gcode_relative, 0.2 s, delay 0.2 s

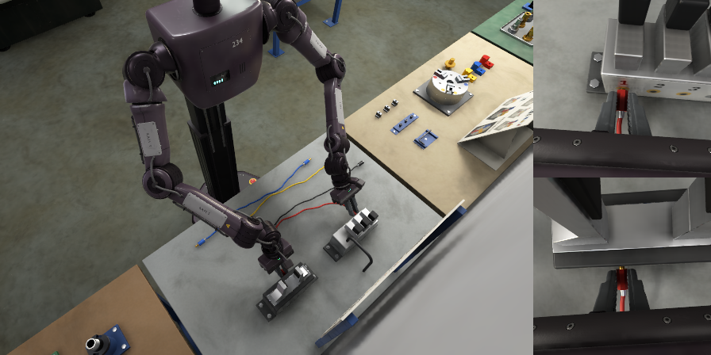R 610 -136 58, 38 4 -92, 10 -99 0, 13. L 583 223 55, 63 4 -77, 7 -100 0, 13. Base. Camera 840 -373 1209, -42 31 -85, 58 81 0

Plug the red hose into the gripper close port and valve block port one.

T1 G91 G1 X-6.9 Y-0.9 Z-0.2 A0.0 B0.0 C0.0 S0.0
T2 G91 G1 X0.9 Y-0.3 Z-0.7 A0.0 B0.0 C0.0 S0.0
M100 (base) 0.0 0.1 0.1
